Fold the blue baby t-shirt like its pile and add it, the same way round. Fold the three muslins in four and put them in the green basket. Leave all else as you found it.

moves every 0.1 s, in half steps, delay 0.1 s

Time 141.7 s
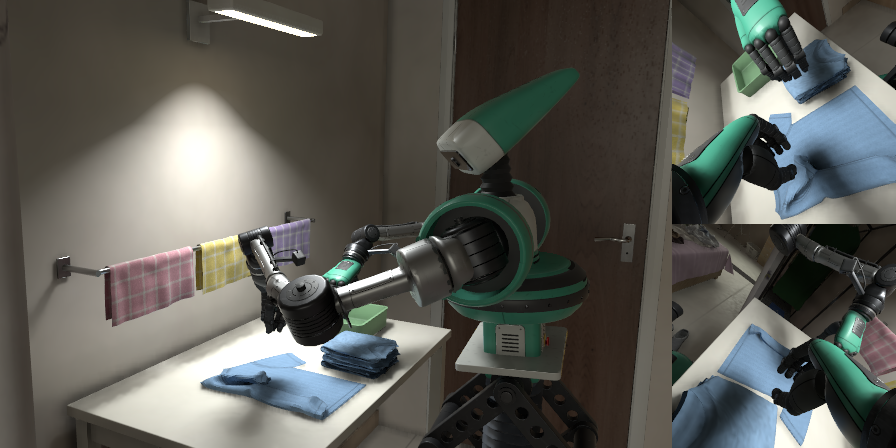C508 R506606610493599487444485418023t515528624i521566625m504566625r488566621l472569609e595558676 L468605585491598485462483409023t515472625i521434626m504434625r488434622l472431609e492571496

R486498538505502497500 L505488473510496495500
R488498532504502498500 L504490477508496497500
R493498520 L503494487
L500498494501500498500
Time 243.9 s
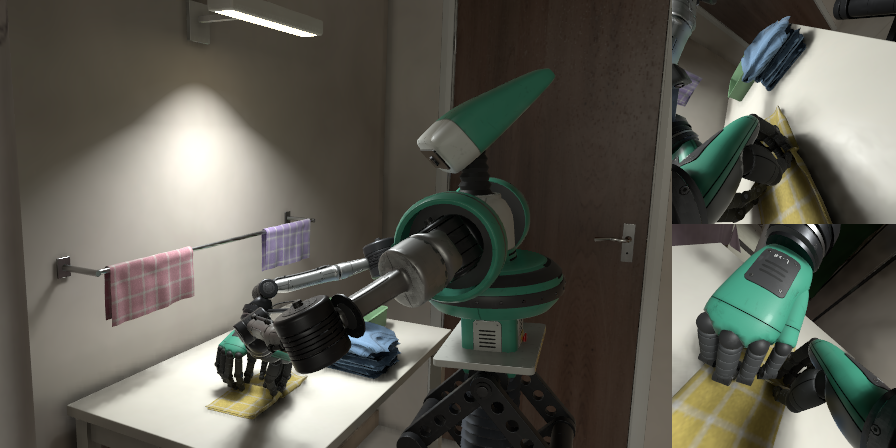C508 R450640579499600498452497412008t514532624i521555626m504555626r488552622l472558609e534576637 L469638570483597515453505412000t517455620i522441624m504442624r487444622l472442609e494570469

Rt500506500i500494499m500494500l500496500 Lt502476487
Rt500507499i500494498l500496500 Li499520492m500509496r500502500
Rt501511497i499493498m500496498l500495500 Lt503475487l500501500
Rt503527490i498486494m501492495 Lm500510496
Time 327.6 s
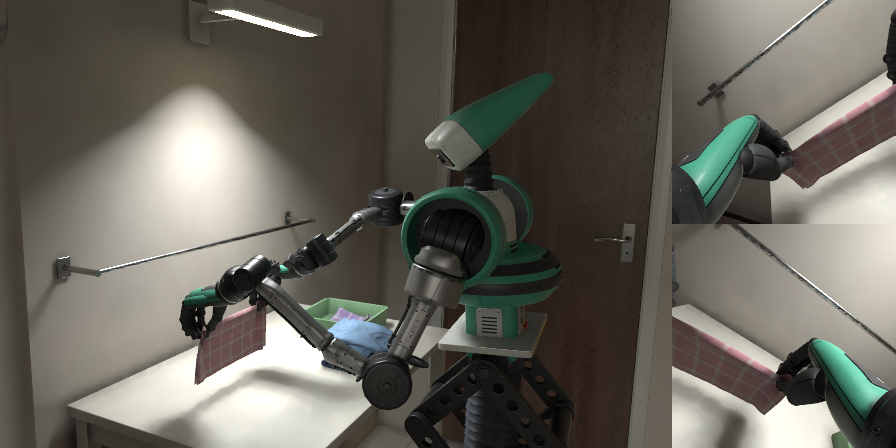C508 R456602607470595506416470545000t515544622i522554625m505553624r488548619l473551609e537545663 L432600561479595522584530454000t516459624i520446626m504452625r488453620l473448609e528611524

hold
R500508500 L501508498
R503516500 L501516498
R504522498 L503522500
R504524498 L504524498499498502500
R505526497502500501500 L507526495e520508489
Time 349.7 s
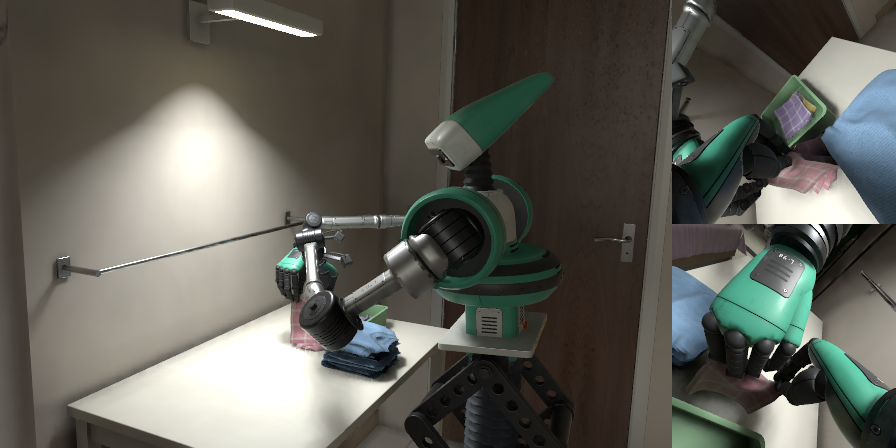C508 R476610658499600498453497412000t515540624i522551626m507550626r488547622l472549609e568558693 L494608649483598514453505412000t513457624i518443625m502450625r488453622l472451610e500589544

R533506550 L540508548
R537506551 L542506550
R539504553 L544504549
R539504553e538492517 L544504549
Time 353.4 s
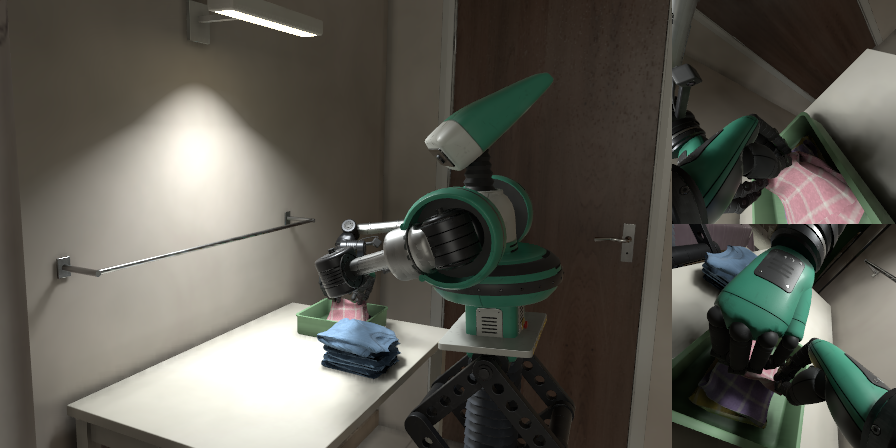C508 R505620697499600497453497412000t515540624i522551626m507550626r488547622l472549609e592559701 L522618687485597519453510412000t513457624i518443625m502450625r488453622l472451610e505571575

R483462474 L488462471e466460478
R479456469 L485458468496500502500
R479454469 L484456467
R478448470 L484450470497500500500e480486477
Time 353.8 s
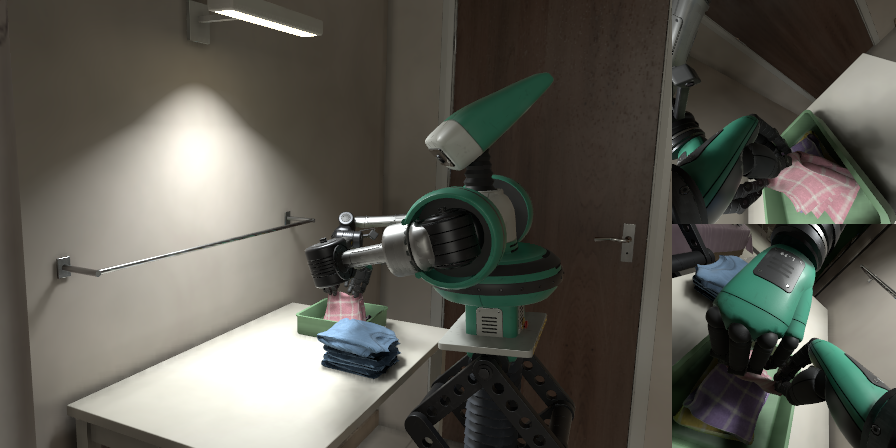C508 R501613691499600497453497412000t515540624i522551626m507550626r488547622l472549609e591557701 L519611682484597518453508412000t513457624i518443625m502450625r488453622l472451610e499564571

R481446473 L487446473497502500500e483486480
R481440476 L488440477496502502500
R483436477 L487436478
R481436476e482474500 L484436476497500500500
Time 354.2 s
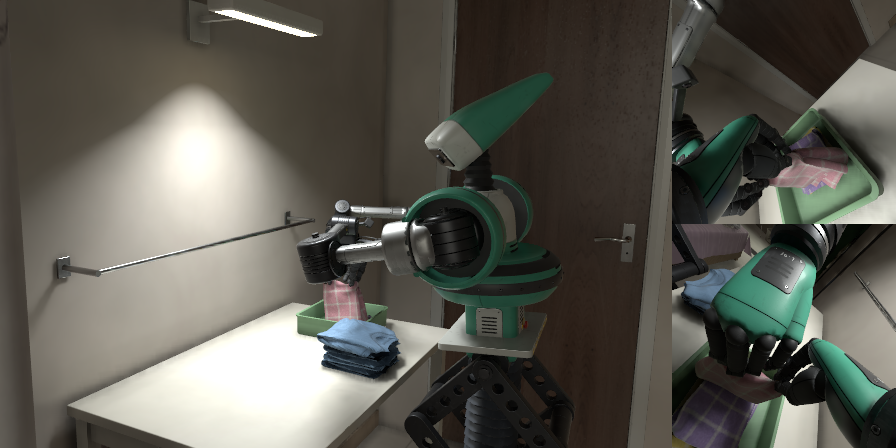C508 R498602685499600497452497412000t515540624i522551626m507550626r488547622l472549609e589555701 L516600676483597516452506412000t513457624i518443625m502450625r488453622l472451610e495561566

R477438472e476476497 L479440469
R468438461 L472440459
R460440452 L464442453
R456448443 L458448445
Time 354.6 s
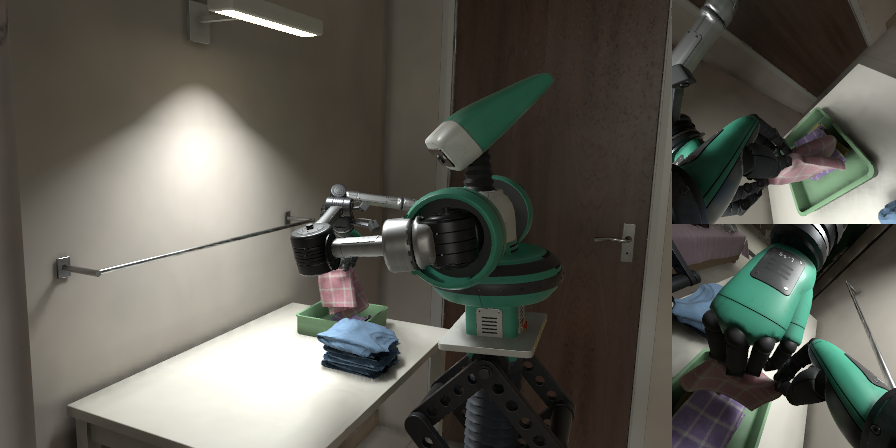C508 R492588678499600497453497412000t515540624i522551626m507550626r488547622l472549609e581550700 L510586669483597515452505412000t513457624i518443625m502450625r488453622l472451610e490554559

R453456438 L455458439
R451468431 L454472431
R450480427e444486475 L454480425
R448486420 L449486418
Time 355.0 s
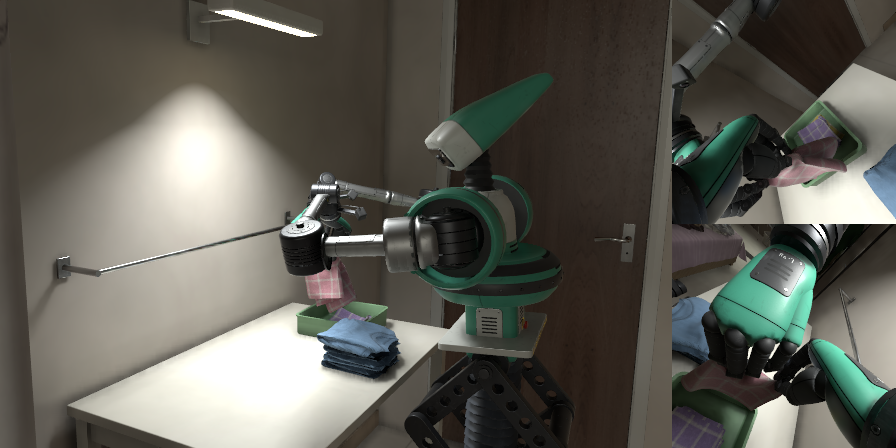C508 R483581667499600497453497412000t515540624i522551626m507550626r488547622l472549609e573548697 L502579658483597515452505412000t513457624i518443625m502450625r488453622l472451610e486553550

R447488414 L449490416
R450492414 L450494414
R453494417 L455494415
R458496421e449488461 L459496419
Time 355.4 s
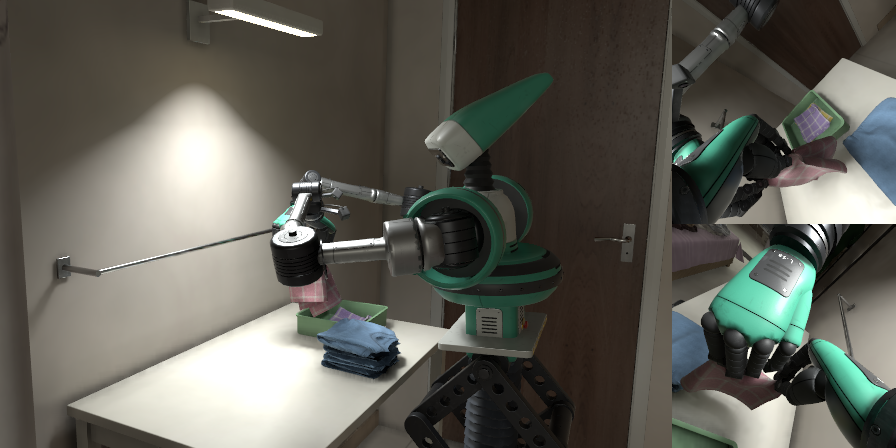C508 R472579650499600498453497412000t515540624i522551626m507550626r488547622l472549609e561546691 L491577641483597515452505412000t513457624i518443625m502450625r488453622l472451610e484554533

R462498425 L465498424
R467498431 L468500430
R470500437 L470500434
R472500441 L473500439
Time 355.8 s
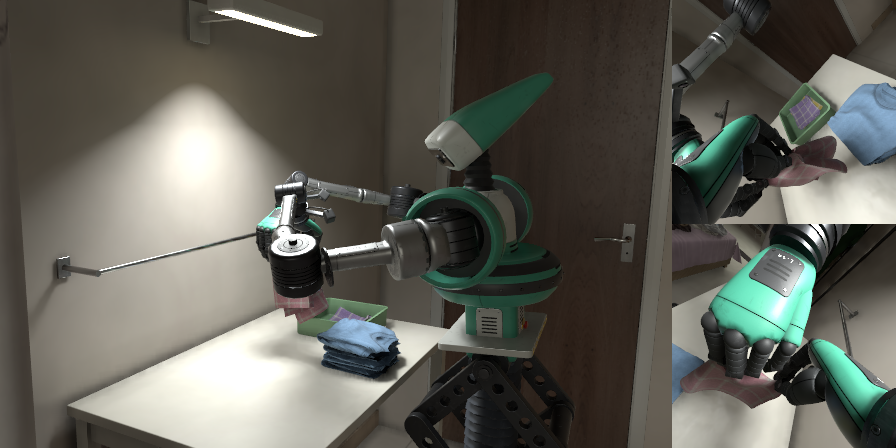C508 R464579634499600498453498412000t515540624i522551626m507550626r488547622l472549609e551545682 L483577625483597516452505412000t513457624i518443625m502450625r488453622l472451610e485555518

R474500445 L475500444
R477498451 L478498449
R479498455 L480498453
R482498460e480490472 L483498459
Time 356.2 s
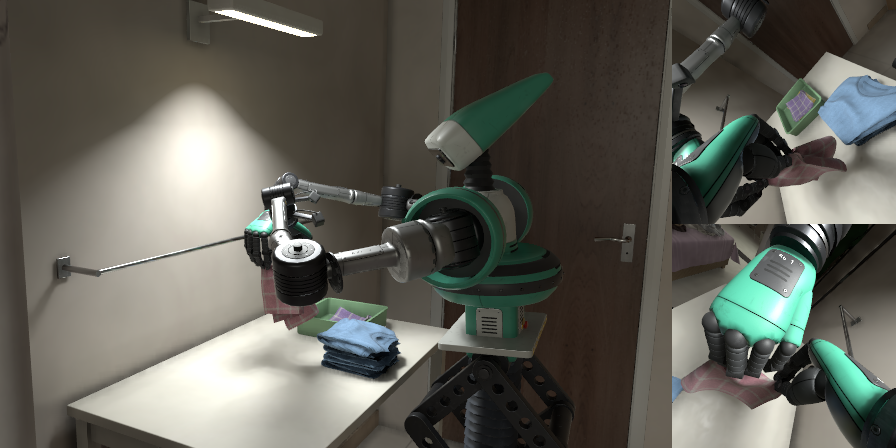C508 R458579622499600498452497412000t515540624i522551626m507550626r488547622l472549609e544545675 L477577613483597515452505412000t513457624i518443625m502450625r488453622l472451610e487556508

R485500466 L486500464498498499500
R492500479 L493500478
hold
hold
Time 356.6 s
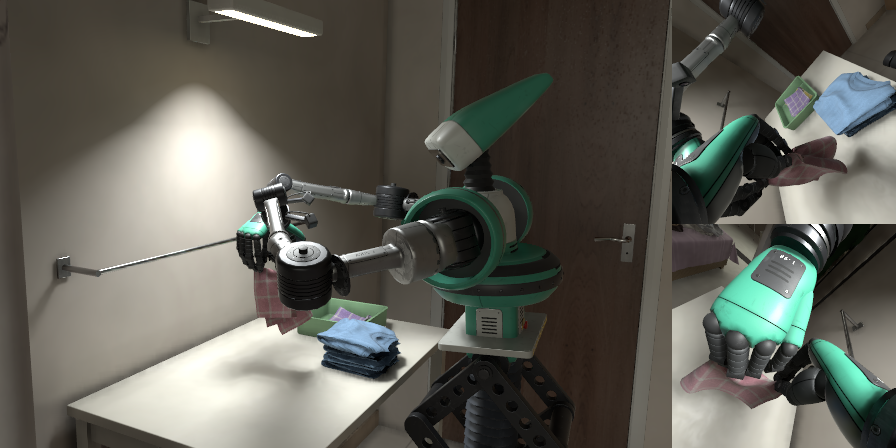C508 R455579615499600498452497412000t515540624i522551626m507550626r488547622l472549609e541543669 L474577606483597515453505412000t513457624i518443625m502450625r488453622l472451610e489556502

L502498501
hold
hold
hold
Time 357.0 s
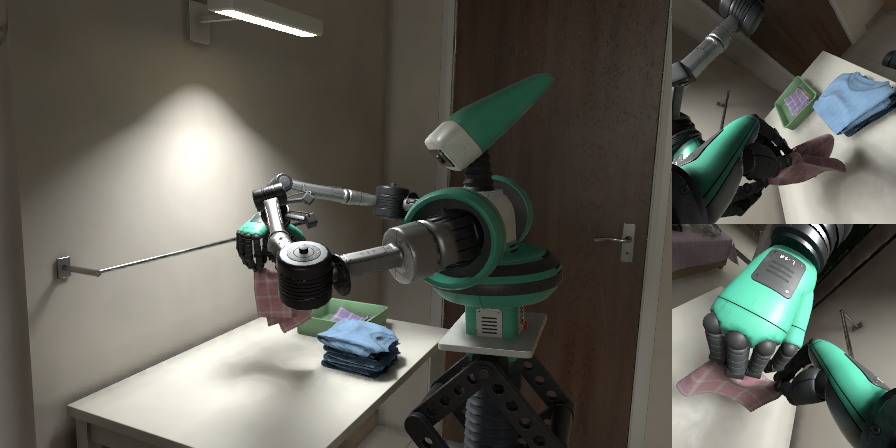C508 R455579615499600498452497412000t515540624i522551626m507550626r488547622l472549609e541543669 L474577606483597515453505412000t513457624i518443625m502450625r488453622l472451610e489555503

hold
hold
hold
hold
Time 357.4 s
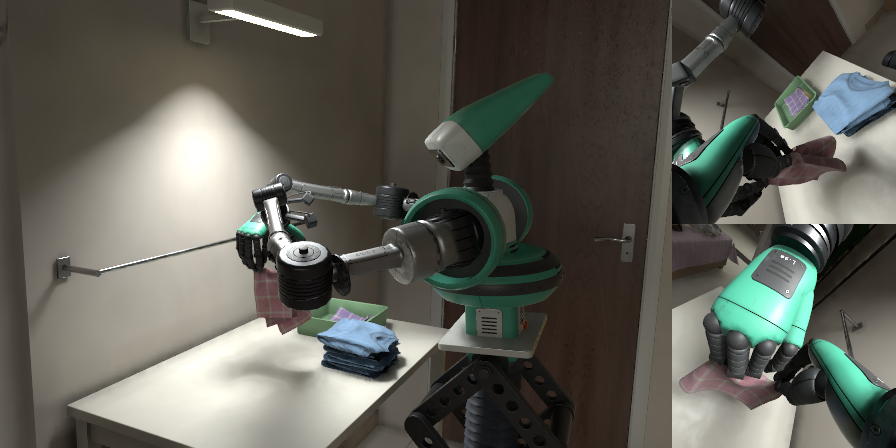C508 R455579615499600498452497412000t515540624i522551626m507550626r488547622l472549609e541543669 L474577606483597515453505412000t513457624i518443625m502450625r488453622l472451610e489555503

hold
hold
hold
hold
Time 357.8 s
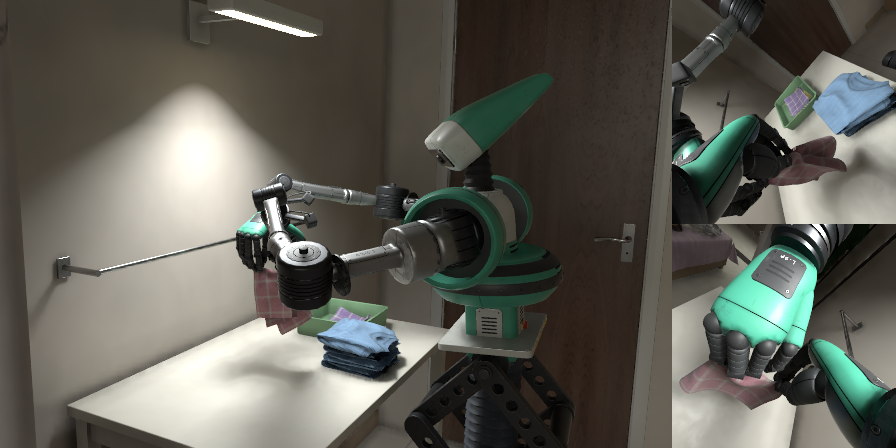C508 R455579615499600498452497412000t515540624i522551626m507550626r488547622l472549609e541543669 L474577606483597515453505412000t513457624i518443625m502450625r488453622l472451610e489555503

hold
Le501522511
Le503542518
Le503550524
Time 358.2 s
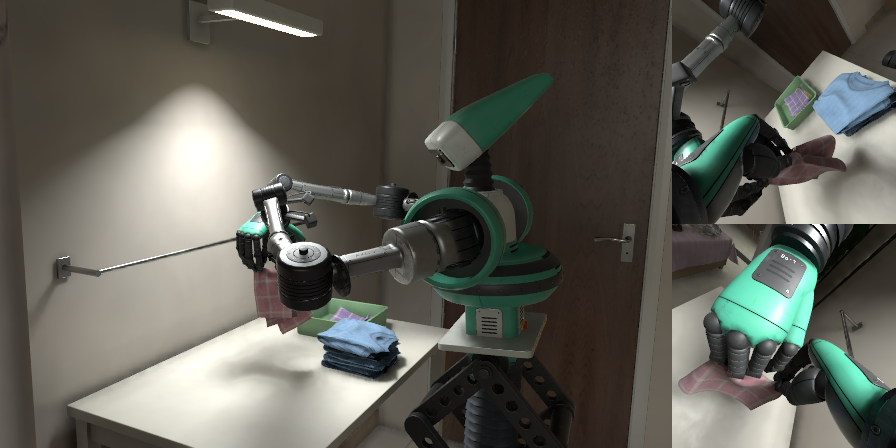C508 R455578615499600498452497412000t515540624i522551626m507550626r488547622l472549609e541543669 L474576606483597515452505412000t513457624i518443625m502450625r488453622l472451610e489560504

R500500503 Le503550527
Le505550528
R500496503 Lt506471485i501515494m502504496r499495501l499495500
R500496503 L502496501t503497497i502498499m501490500r499487501l498487501
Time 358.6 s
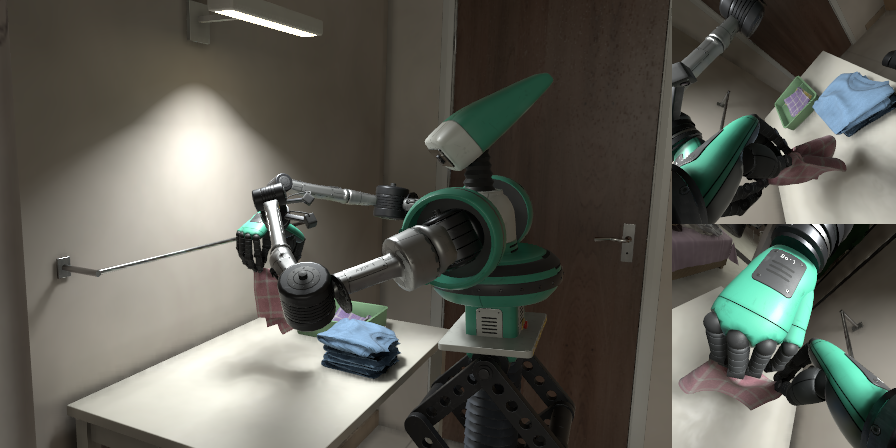C508 R455579615499600498452497412000t515540624i522551626m507550626r488547622l472549609e541543669 L474577606483597515452505412000t513457624i518443625m502450625r488453622l472451610e490567508

R500494503 L503494500t501522500i502484500m501479500r499477500l499474500
R502492501 L503494500t501528501i502481500m501480500r500477500l500480500
R502492501 L502492501t500526501i501483500m502483500r501487499
R500492500 L500492500t500511500i500494500m501491500r501492499l501493499
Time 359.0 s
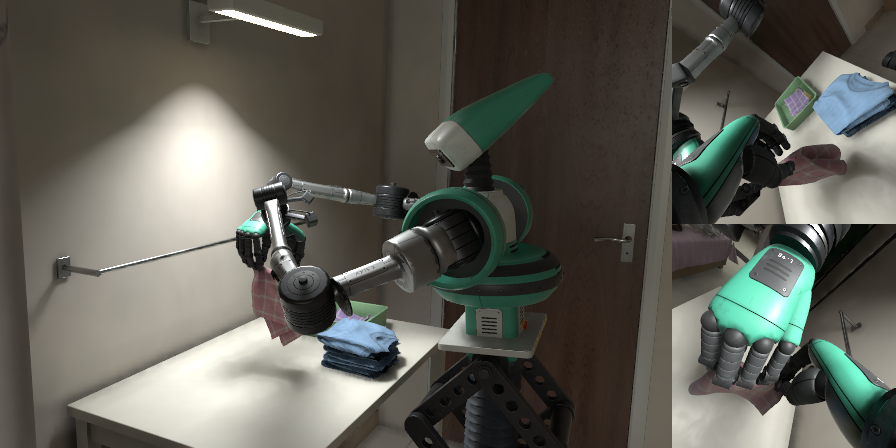C508 R455578615498600498452497412000t515540624i522551626m507550626r488547622l472549609e541543669 L474576606483597515452505412027t515473624i521430625m503432625r487431622l471428610e490568509

R500492500 L500492500t500502500m500497500
R500490500 L501492498
R500490500 L503492500
R500490500 L503492500
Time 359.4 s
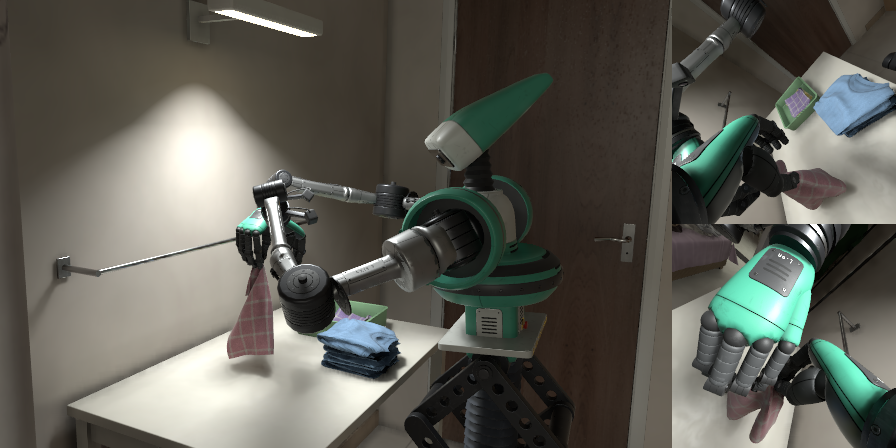C508 R455576615498600498452497412000t515540624i522551626m507550626r488547622l472549609e541542669 L474574606483597515453505412045t515483625i521423625m504424625r488423622l472421609e490568509

R500490500 L501490498
R500490500 L501490498
R498490499 L503490497
R498488499 L505488494
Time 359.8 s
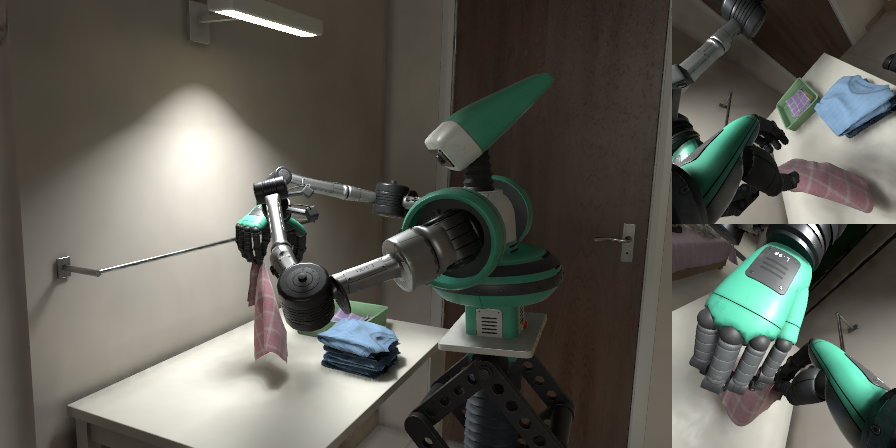C508 R455574615498600498452497412000t515540624i522551626m507550626r488547622l472549609e540541669 L474573605483597515453505412044t515483625i521424625m504424625r488423622l472421609e490567509

R498488499 L506486484500498500500e505502491
R497488500500502500500 L507486477503496500500
R497486500502504501500 L506486468506492500500
R498488499500506503500 L507486461506490500500
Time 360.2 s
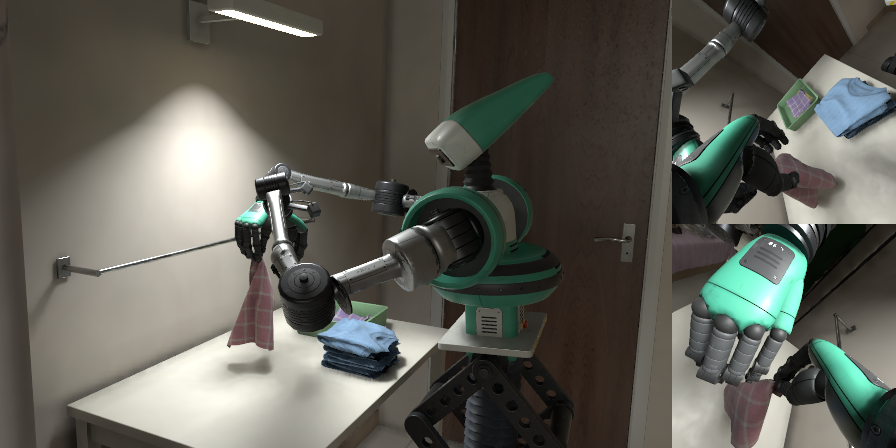C508 R454572615499600498452497412000t515540624i522551626m507550626r488547622l472549609e540540668 L475570603483597515454506411044t515483625i521424625m504424625r488423622l472421609e490567507

R498488499500508503500 L503488457506490500500
R497490500500508503500 L498490456504488498500
R497492497500510503500 L491494455505486497500
R498496493499512502500 L485500453505484497500
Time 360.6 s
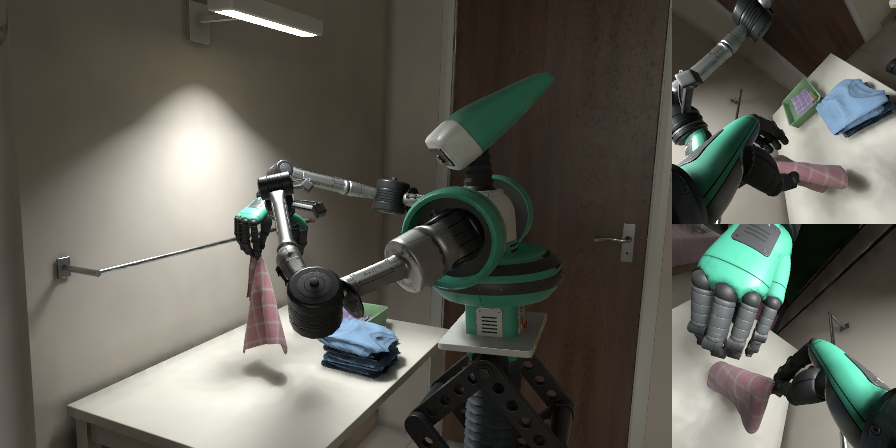C508 R453569615496600498447497415000t515540624i522551626m507550626r488547622l472549609e541539669 L476567593482597518462510408044t515483625i521424625m504424625r488423622l472421609e496566494

R496498489497518503500 L481508449507480495500
R498498485498522506500 L475514444507476495500
R496498480498528506500 L470520437508472494500
R494496476495534506500e509482511 L466524433508468494500
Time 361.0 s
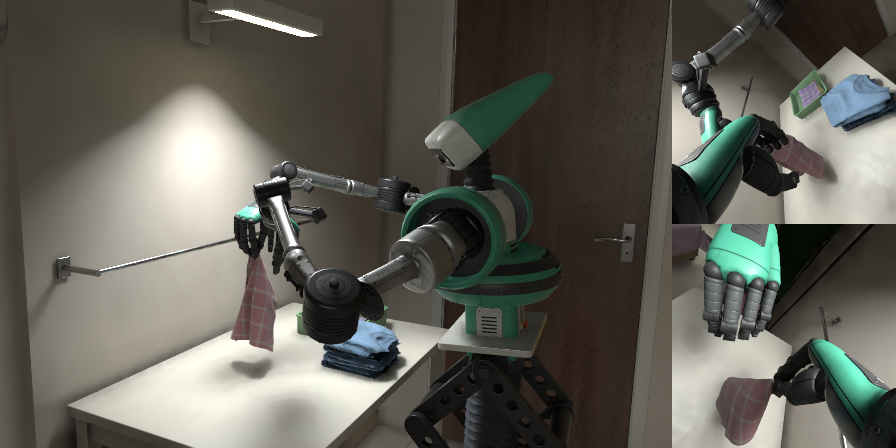C508 R452569613494600498438494422000t515540624i522551626m507550626r488547622l472549609e542538671 L472569584482596520475515404044t515483625i521424625m504424625r488423622l472421609e502563484

R492498472495536506500 L465528430508466491500
R491496471493538508500 L467530431508466491500
R489498470493538508500 L467532437507466492500e568350453
R491498471492538506500 L466532441507466492500e558362476
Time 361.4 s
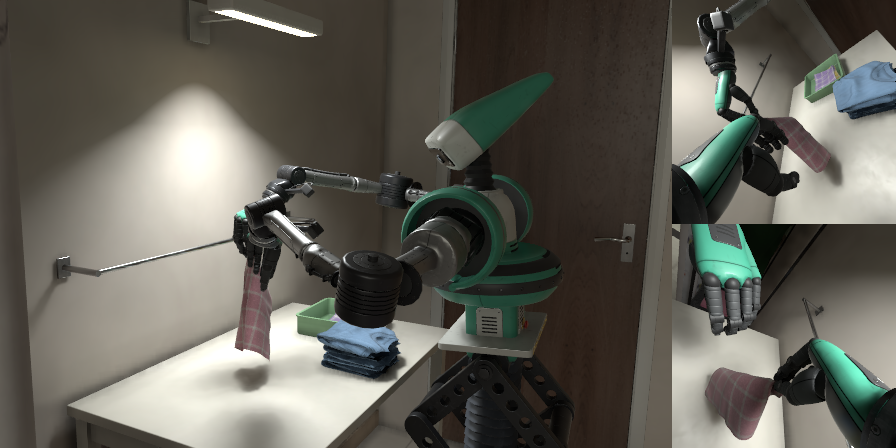C508 R450568607488599496418488443000t515540624i522551626m507550626r488547622l472549609e543533671 L463576568483596522502523403044t515483625i521424625m504424625r488423622l472421609e520540466

R491500471492538506500 L465530443507464492500e541412493
R491500471493536505500 L467530447505466491500e530450497
R492498469493534505500 L470530455504468493500
R492502472493532502500 L472534459502470491500
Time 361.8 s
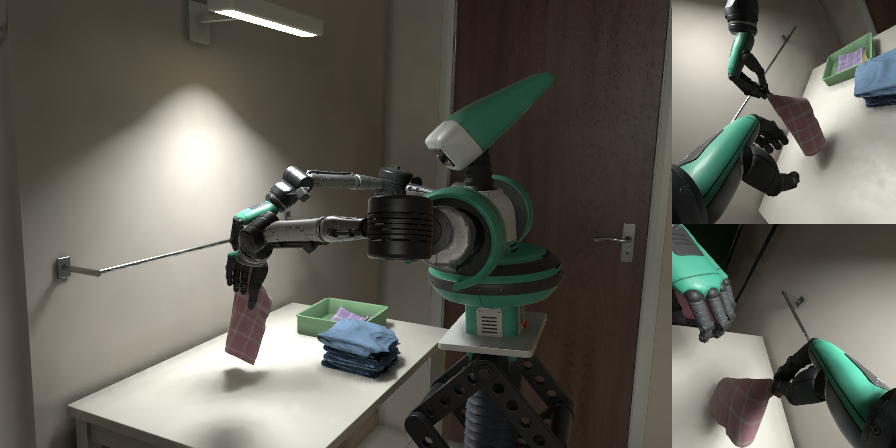C508 R448568601483598495407482467000t516540624i522551626m507550626r488547622l472549609e541530668 L456582557484596522528526407044t515483625i521424625m504424625r488423622l472421609e526526465

R492498472493532502500 L471532467502472491500
R491500474493530502500e488484468 L470532471504472493500
R493502475492530503500 L468532472504472493500
R493502475492530503500 L467532474502474491500
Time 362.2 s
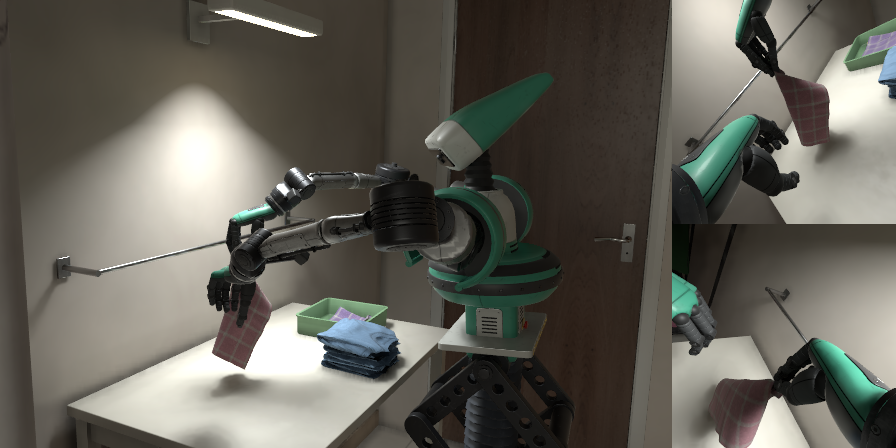C508 R446569595481598494403480490000t516541624i522551626m507550626r488547622l472549609e538527661 L450589551485597521548526416044t515483625i521424625m504424625r488423622l472421609e526524466

R494502473493528502500 L466532478502474491500
R494502473493526502500 L465534480502474491500
R493502475493526502500 L465532483502476491500e476480519
R494502476493526502500 L468530485501478493500e468476528
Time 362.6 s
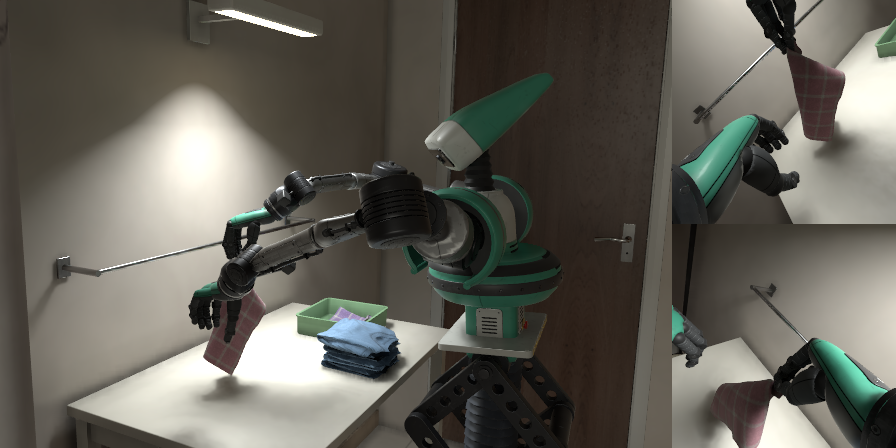C508 R444569589477597493403478511000t516541624i522551626m507550626r488547622l472549609e535527654 L443596546489597521565523427044t515483625i521424625m504424625r488423622l472421609e521522469

R494502476494524500500e485518463 L469530486501478493500e467470532
R496502478494522500500e486522464 L470530489502478494500e465474534
R494502479494522500500 L471528491502480494500e467478535
R494502479495520503500 L473526492502482494500e467482535
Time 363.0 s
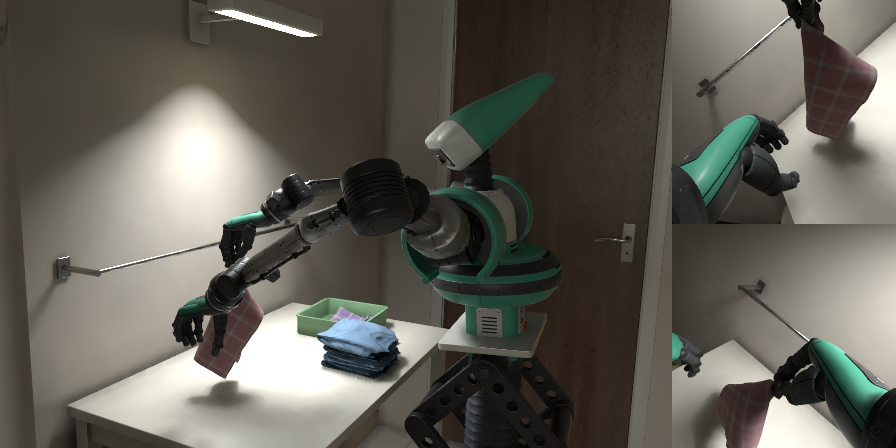C508 R443570585476597492406479528000t516541624i522551626m507550626r488547622l472549609e533530646 L436603544491597521577520439044t515483625i521424625m504424625r488423622l472421609e514517476

R496502480496518502500 L476526495501484493500e468486533
R497500482494518500500 L477522496500484494500
R498502485494516500500 L480522496501486496500
R496502486496514502500 L480520496501486496500
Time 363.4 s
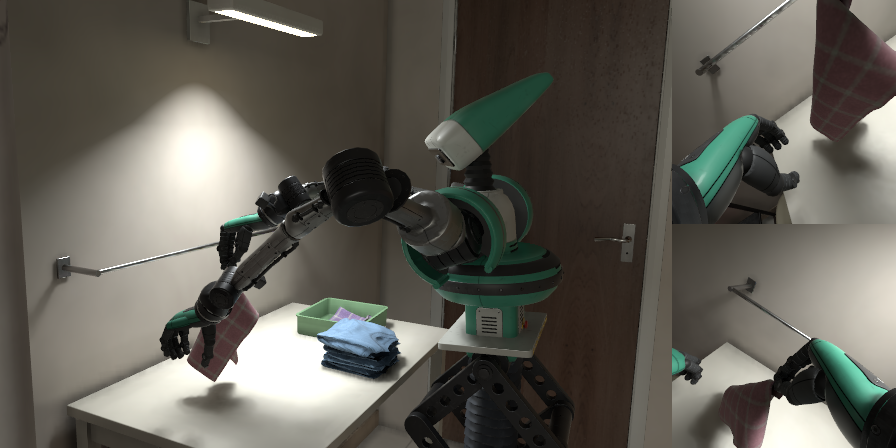C508 R442570581474596492411480541000t516541624i522551626m507550626r488547622l472549609e531530640 L431608542494598520584516448044t515483625i521424625m504424625r488423622l472421609e508515482

R498500490499510502500 L487512497
L494504500500496500500
hold
hold
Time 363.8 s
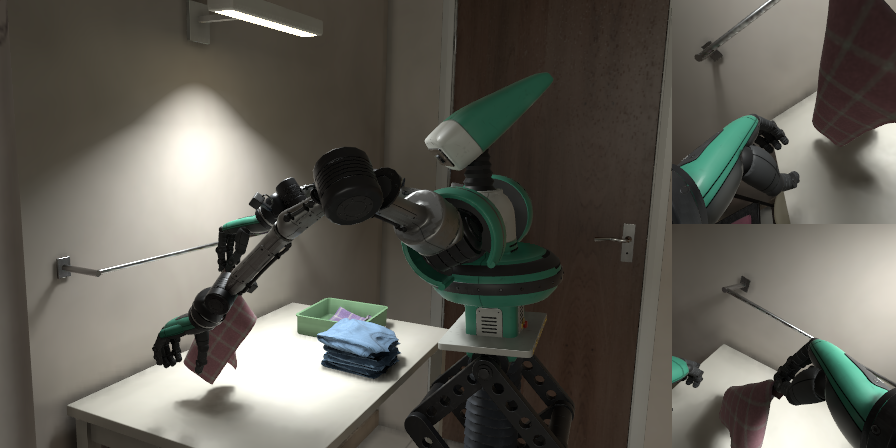C508 R441570579473596492414480547000t516541624i522551626m507550626r488547622l472549609e531531637 L428611542494598520587515453044t515483625i521424625m504424625r488423622l472421609e506515484

hold
hold
hold
hold
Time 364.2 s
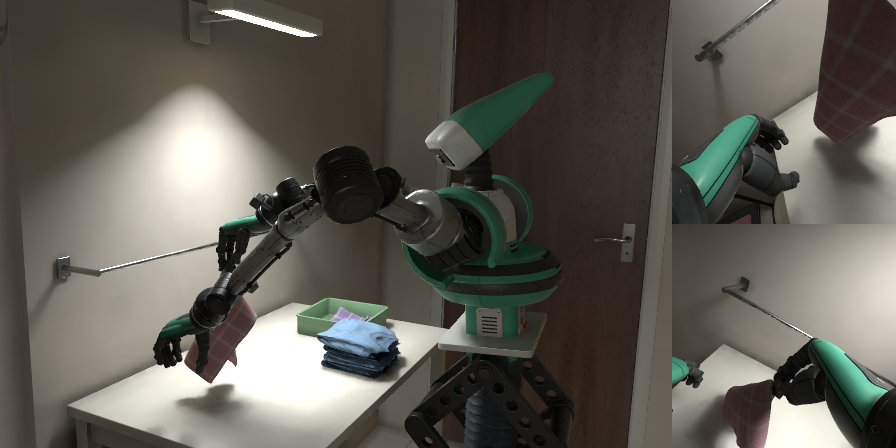C508 R441570579473596492414479547000t516541624i522551626m507550626r488547622l472549609e531531637 L428611542494598520587515453044t515483625i521424625m504424625r488423622l472421609e506515485

hold
hold
hold
hold
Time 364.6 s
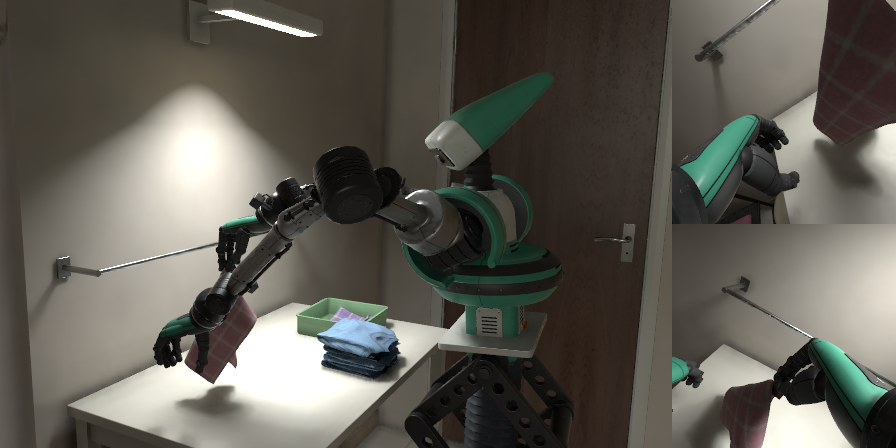C508 R441570579473596492414479546000t516541624i522551626m507550626r488547622l472549609e531531637 L428611542494598520587515453044t515483625i521424625m504424625r488423622l472421609e506515485

hold
hold
hold
hold
